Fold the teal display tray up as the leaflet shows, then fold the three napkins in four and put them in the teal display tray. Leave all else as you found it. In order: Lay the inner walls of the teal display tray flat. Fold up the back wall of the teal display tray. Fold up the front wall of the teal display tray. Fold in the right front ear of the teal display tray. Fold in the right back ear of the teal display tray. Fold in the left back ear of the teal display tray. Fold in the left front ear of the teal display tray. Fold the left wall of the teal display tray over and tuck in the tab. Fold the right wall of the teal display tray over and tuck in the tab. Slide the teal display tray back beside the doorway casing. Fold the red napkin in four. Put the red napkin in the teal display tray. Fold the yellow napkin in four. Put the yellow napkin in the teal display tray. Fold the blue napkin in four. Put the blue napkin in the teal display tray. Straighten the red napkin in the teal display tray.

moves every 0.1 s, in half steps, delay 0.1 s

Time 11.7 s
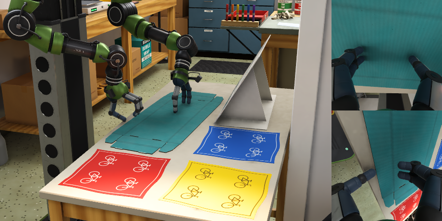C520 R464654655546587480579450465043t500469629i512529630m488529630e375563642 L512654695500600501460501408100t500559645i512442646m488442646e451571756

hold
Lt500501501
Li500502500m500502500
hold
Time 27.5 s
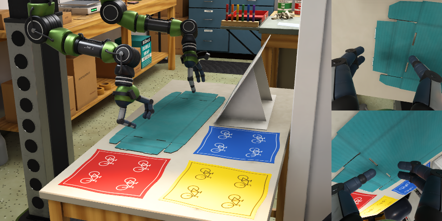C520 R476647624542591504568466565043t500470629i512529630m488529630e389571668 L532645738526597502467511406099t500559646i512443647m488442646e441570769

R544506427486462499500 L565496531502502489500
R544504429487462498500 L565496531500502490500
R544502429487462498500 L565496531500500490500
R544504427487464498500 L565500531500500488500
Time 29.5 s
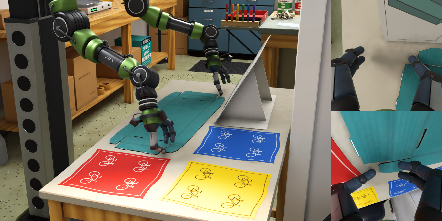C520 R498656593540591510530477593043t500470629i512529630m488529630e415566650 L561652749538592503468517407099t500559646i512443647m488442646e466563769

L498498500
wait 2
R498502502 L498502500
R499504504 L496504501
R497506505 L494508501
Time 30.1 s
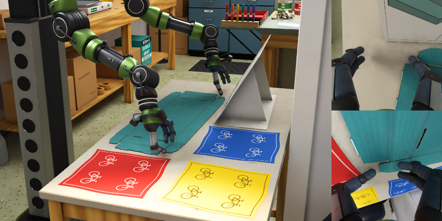C520 R498656593540591510530477593043t500470629i512529630m488529630e415566650 L561652749538592503468517407099t500559646i512443647m488442646e466563769

R496506503 L494508501
R494504503 L491506504
R491504504t500499501 L485506505
R483502507 L477506508
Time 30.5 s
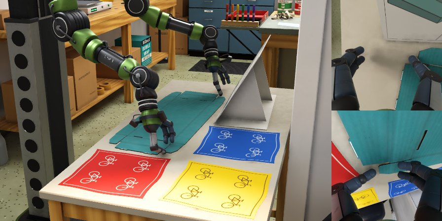C520 R497657593540591510530477593042t500470629i512529630m488529630e415566650 L560652749538592503468516407099t500559646i512443647m488442646e465563769

R477502510t500498501 L470504512
R474502513 L464504515
R474502513 L462504517
R474502513t500497501 L462504517
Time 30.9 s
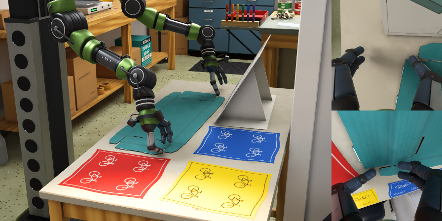C520 R495657595540591509530478593042t500470629i512529630m488529630e413567652 L557652750538592502468515407100t500560646i512443647m488442646e461565770

R474502513 L464504517t500499500
R474502515 L462504517
R473502517 L462504517
R473502517t500498502 L462504517
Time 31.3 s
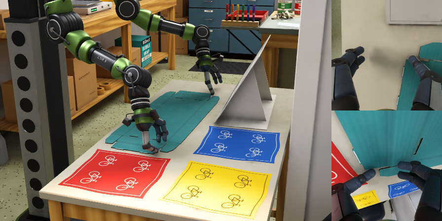C520 R491656597540591509529478593044t500469629i512529630m488529630e408569655 L550652753538592502468516407099t500559645i512443647m488442646e453567771

R472502515 L462504515
R474504513 L462504515
R474506513 L462504517
R474506515 L464504517
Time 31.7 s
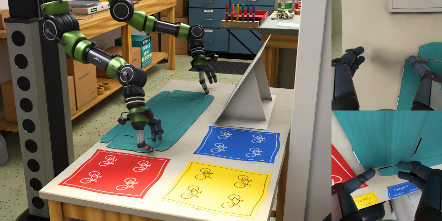C520 R487656599540591509529478593044t500468630i512529630m488529630e404570658 L545652755538592502468516407099t500559645i512443647m488442646e447569771

R475506517 L465504519
R473506517 L464504517
R472506515t500499500 L464504517
R472506513 L462504517
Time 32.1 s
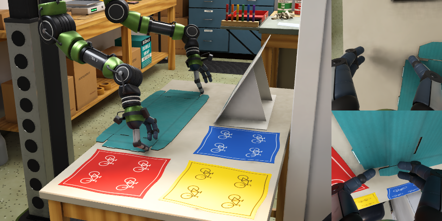C520 R483656601540591509529478593044t500469630i512529630m488529630e400570660 L539652758538592502468516407099t500559645i512443647m488442646e441570772

R472506513 L462504517
R472504515 L460504517
R472504515 L462504517
R472504515 L462504517
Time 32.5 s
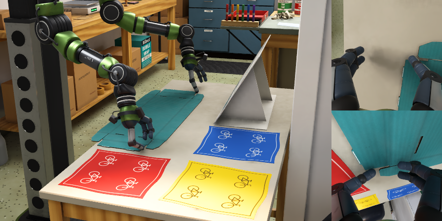C520 R479656602540591509529478593043t500469629i512529630m488529630e398571662 L534652760538592502468516406099t500559645i512443647m488442646e437571772

R472506515t500498501 L462504517
R474504515 L464504517
R474504515 L464504517t500501500
R478504512 L470506514
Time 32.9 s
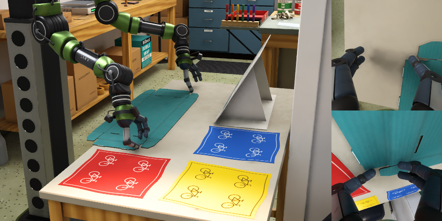C520 R475656605540591509529478593043t500469629i512529630m488529630e393571665 L528652763538592502468515406099t500559645i512443647m488442646e430571772

R481504509 L475506511
L483506507
hold
hold
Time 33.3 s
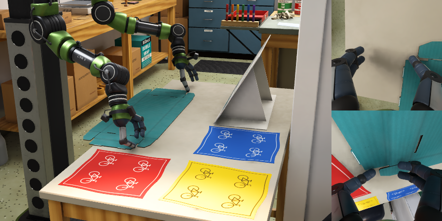C520 R473656606540591509529478593043t500469629i512529630m488529630e392571666 L525652765538592502468515406100t500560645i512443647m488442646e428571772

Rt500498502 Lt500499500
hold
R496502503 L494504501
R496492503 L496494501
R499480504502498500500 L496482499
R506470509503492504500 L486472490503500504500t500499501
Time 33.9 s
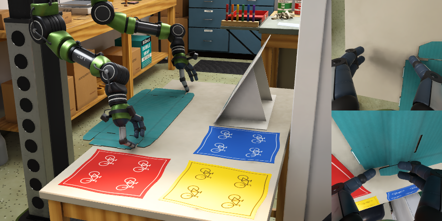C520 R473656606540591509530478593044t500469630i512529630m488529630e391571667 L525652765538592502468515406100t500559645i512443647m488442646e427571772

R515464516503482506500t500500499 L472466479501500506500
R521472525506472509500t500501498 L456474467499500508500
R522482531508466511500 L444486459500500510500
R522490531508464513500 L437496454498498511500t500501499
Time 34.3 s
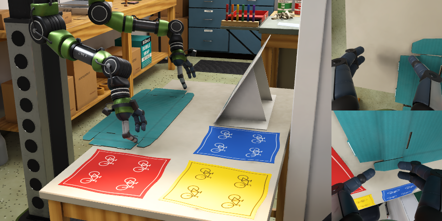C520 R474651608536592514522477595045t500468630i512529630m488529630e392571667 L521648762535593503468515407099t500559646i512443647m488442646e423571771

R522494531508462513500 L436498450498498513500
R522494533508462513500 L436498450498498513500
R521494535508462513500 L435500453498500513500
R522494535508464513500 L435500455498500511500
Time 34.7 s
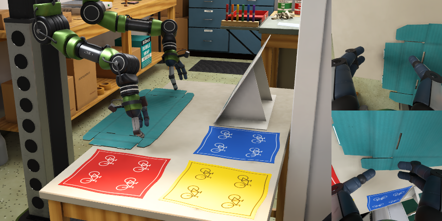C520 R478650614524594525503473596044t500469629i512529630m488529630e396571664 L510647753529596503468513406100t500559645i512443647m488442646e416570772

R523494537506462513500 L435502457498500511500
R524494534506462513500 L437502454498498513500
R525496536508462513500 L437502454498498513500
R525494536508464513500 L437500452498498513500
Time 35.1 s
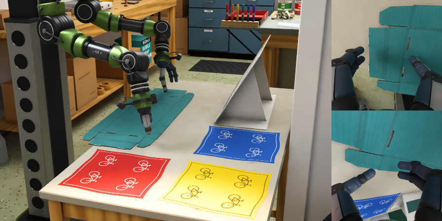C520 R482649621508594534481468593044t500468629i512529630m488529630e403570660 L498647744521598503468510406100t500560645i512443647m488442646e409569775

R525494538508464513500 L435500453498500513500
R523494537508462513500 L435500453498500511500
R525494536508462513500 L433500455498500513500
R524494534509462515500 L435500455496498513500
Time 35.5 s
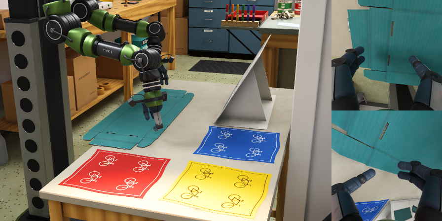C520 R486648627493592538464462585044t500468629i512529630m488529630e410569658 L487648736514599502467507406100t500560645i512443647m488442646e406568779

R524494534506464513500 L435500453496498513500
R524494534506464513500 L434500451496498513500
R523494537508464513500 L434500451498500511500
R523498539508462511500 L435502453498500511500
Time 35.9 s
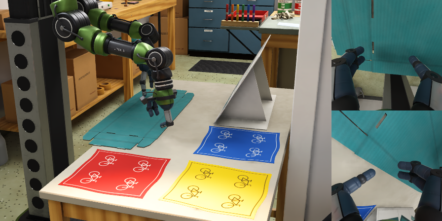C520 R490648633478590539452456576044t500468629i512529630m488529630e416567657 L477648728508600501468504405100t500560645i512443647m488442646e405568783

R521504539506462509500 L435504455498500511500
R518512544505462507500 L437510452498498511500
R516518546505460507500 L442516449
R514522546505460505500 L443518445
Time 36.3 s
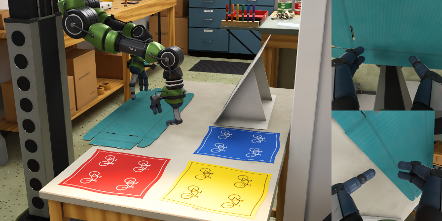C520 R493648639464586535439450561044t500468629i512529630m488529630e424564656 L466648720502600501468501405100t500560645i512443647m488442646e406567788

R514522546503462504500 L447518444
R511520539502468502500 L455516453
R510516531502476502500 L467514465
L480512479
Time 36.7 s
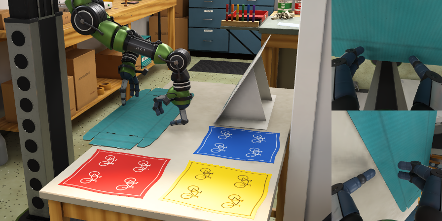C520 R496652647454584528429446545044t500468629i512529630m488529630e431561658 L457652710500600501469501405100t500560645i512443647m488442646e412568791

L492510489
R498500502 L497510496
L500510500
L498510500
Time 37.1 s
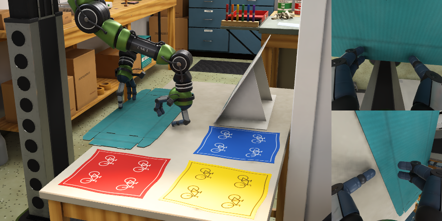C520 R496653649452584526426445540044t500468629i512529630m488529630e434560658 L455654708500600500469500405100t500560645i512443647m488442646e414568790

L500508500
L498508500
L500506502i500499499
L498506502
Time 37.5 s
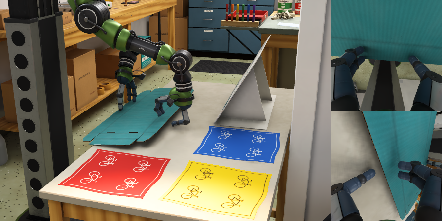C520 R496653649452584526426446540044t500468629i512529630m488529630e434560658 L455655708500600500469500405100t500560645i512442647m488442646e414568790

hold
L498502500i500499500
hold
hold
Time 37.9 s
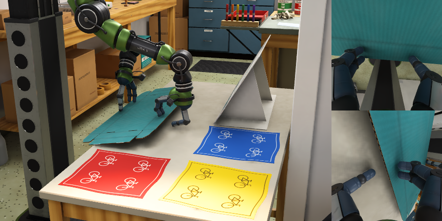C520 R496653649452584526426446540044t500468629i512529630m488529630e434560658 L455656708500600500469500405100t500560645i512442646m488442646e414568790

hold
R494498503
R491500504
R485500507
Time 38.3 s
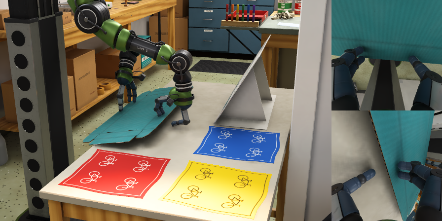C520 R496653649452584526426446540044t500468629i512529630m488529630e433560658 L455656708500600500469500405100t500560645i512442646m488442646e414568790

R479500508
R477500508 Li500500501
R477500508
R477500508
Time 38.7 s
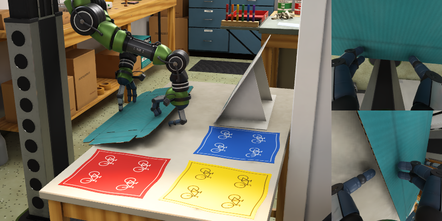C520 R493654650452584526426446540044t500468629i512529630m488529630e430562659 L455656708500600500469500405100t500560645i512442647m488442646e414568790

R477498510
R479500508
R485498507
hold
